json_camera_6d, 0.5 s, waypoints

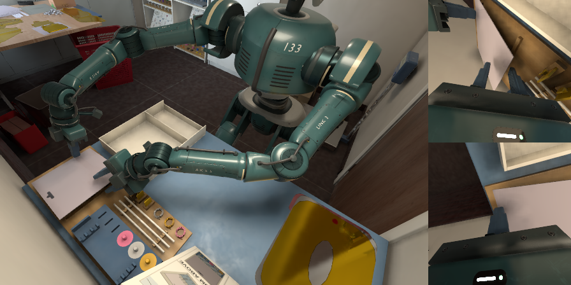R -458 34 684, -20 77 61, 79 49 -36, 0. L -306 111 579, -84 35 41, 49 82 29, 40. Base. Camera 1371, 8 -67 -74
{"right": {"position": [-0.458, 0.034, 0.684], "rotation": [0.575, -0.408, 0.709, 0.793, 0.491, -0.361], "gripper": 0.000}, "left": {"position": [-0.306, 0.111, 0.579], "rotation": [0.233, -0.446, 0.864, 0.486, 0.823, 0.294], "gripper": 0.040}, "base": [0.000, 0.000, 0.000]}

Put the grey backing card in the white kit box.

{"right": {"position": [-0.458, 0.034, 0.684], "rotation": [0.575, -0.408, 0.709, 0.793, 0.490, -0.361], "gripper": 0.001}, "left": {"position": [-0.306, 0.112, 0.579], "rotation": [0.232, -0.446, 0.865, 0.487, 0.823, 0.293], "gripper": 0.039}, "base": [0.000, 0.000, 0.000]}
